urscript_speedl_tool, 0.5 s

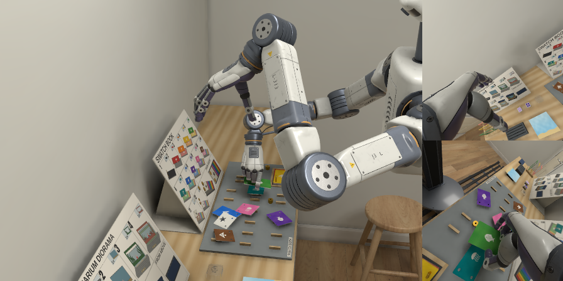R 145 942 1653, 1 99 14, -7 14 -99, 34, tips 15 13 111, 16 79 112, 6 45 63, -10 43 56, -22 42 51. L 26 466 1132, 0 100 0, 98 0 -19, 96, tips 15 12 123, 21 -106 124, 4 -106 125, -13 -107 122, -28 -104 102. Base. Camera 1015, -1 42 91, 100 2 0

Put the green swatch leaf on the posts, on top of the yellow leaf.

speedl(in_tool([0.112, -0.135, 0.023, 0.16, -0.03, -1.47]), a=5) # right
rq_move(206) # right
set_thumb([0.000, 0.000, 0.000]) # right
set_index([0.000, 0.000, 0.000]) # right
set_middle([0.000, 0.000, 0.000]) # right
set_ring([0.000, 0.000, 0.000]) # right
set_little([0.000, 0.000, 0.000]) # right
speedl(in_tool([0.000, 0.000, 0.000, 0.00, 0.00, 0.00]), a=5) # left
rq_move(0) # left
set_thumb([0.000, 0.000, 0.000]) # left
set_index([0.000, 0.000, 0.000]) # left
set_middle([0.000, 0.000, 0.000]) # left
set_ring([0.000, 0.000, 0.000]) # left
set_little([0.000, 0.000, 0.000]) # left
set_base([0.000, 0.000, 0.000])
